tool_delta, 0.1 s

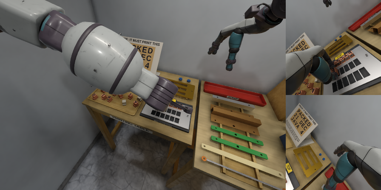R 343 237 460, 0 100 0, -5 0 100, 119, tips 21 -14 152, 30 130 154, 6 130 155. L 93 437 360, -6 99 14, -33 11 -94, 5, tips 22 -40 153, 24 -75 155, 9 -56 79. Base. Head -3 46. Camera 494, 0 72 70, 100 0 0

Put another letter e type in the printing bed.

R500500500t500500500i500500500m500500500 L501501502500500500495t501488497i502513496m500500500 B500500500
